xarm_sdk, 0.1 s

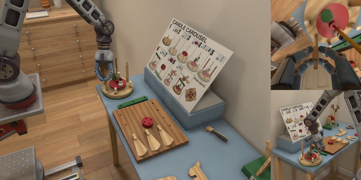R 714 -88 120, -18 -30 -94, 86 -50 0, 13, tips 18 -14 147, 18 15 147, -18 7 145, -18 -8 144. Base. Camera 508 -951 727, 32 72 -62, 91 -41 0
arm.set_servo_cartesian([713.9, -88.0, 119.7, -179.8, 20.2, 59.9])
arm.set_gripper_position(86)
arm.move_thumb(18.4, -14.3, 146.7)
arm.move_index(18.4, 14.6, 146.8)
arm.move_middle(-18.4, 7.4, 144.7)
arm.move_ring(-18.4, -7.9, 144.4)
base.move(0.0, 0.0, 0.0)

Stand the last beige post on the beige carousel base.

arm.set_servo_cartesian([714.0, -88.0, 119.6, -179.8, 20.3, 59.9])
arm.set_gripper_position(98)
arm.move_thumb(18.4, -14.4, 146.8)
arm.move_index(18.4, 15.6, 146.8)
arm.move_middle(-18.4, 9.1, 145.0)
arm.move_ring(-18.4, -9.9, 144.4)
